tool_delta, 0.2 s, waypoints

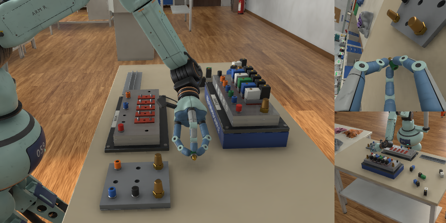R 57 420 638, 3 48 -88, -2 88 48, 12, tips 0 -12 145, 14 6 146, -14 7 146. Base. Camera 1294, -1 44 90, 100 2 0

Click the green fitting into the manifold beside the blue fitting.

R499493497500500500488t500500500i495499498m505499498
